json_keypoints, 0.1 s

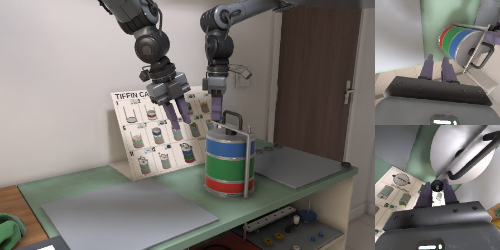R 385 6 208, 0 0 -100, -68 73 0, 30. L 323 190 223, -5 -37 -93, -13 -92 38, 24. Base. Camera -370 693 414, 78 -59 -23, -60 -80 1
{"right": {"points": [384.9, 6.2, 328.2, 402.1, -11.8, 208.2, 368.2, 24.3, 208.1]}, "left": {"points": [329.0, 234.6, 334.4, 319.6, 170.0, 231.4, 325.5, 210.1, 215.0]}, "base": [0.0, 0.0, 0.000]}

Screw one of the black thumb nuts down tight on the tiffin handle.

{"right": {"points": [384.9, 6.3, 327.2, 390.1, -2.6, 207.2, 380.2, 15.1, 207.2]}, "left": {"points": [329.0, 234.6, 334.4, 319.8, 170.0, 231.3, 325.6, 210.2, 214.9]}}
